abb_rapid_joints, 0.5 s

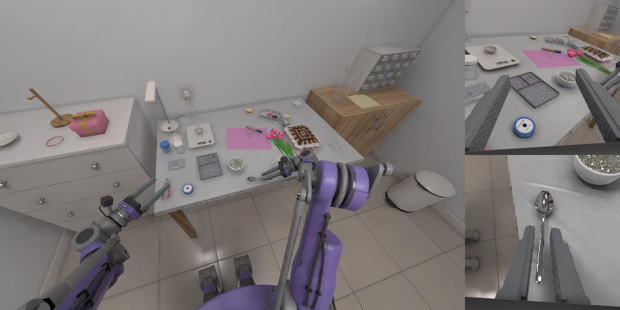R joints 35 35 132 53 100 70, 417 -308 34, 20 74 -64, 97 -26 0, 18. L joints 29 3 138 90 76 100, 399 169 220, 68 -72 -12, -67 -68 30, 80. Torso joints 230. Camera 34 -21 750, 62 -17 -77, -27 -96 0
T_ROB_R: MoveAbsJ [35.5,34.6,132.0,52.9,100.4,70.2], vmax, fine, tool0;
T_ROB_R: g_MoveTo 18.5;
T_ROB_L: MoveAbsJ [29.5,3.5,137.7,90.1,75.7,100.4], vmax, fine, tool0;
T_ROB_L: g_MoveTo 80.0;
Set_torso [230.0];

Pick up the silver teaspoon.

T_ROB_R: MoveAbsJ [35.1,36.2,133.8,52.8,100.1,70.4], vmax, fine, tool0;
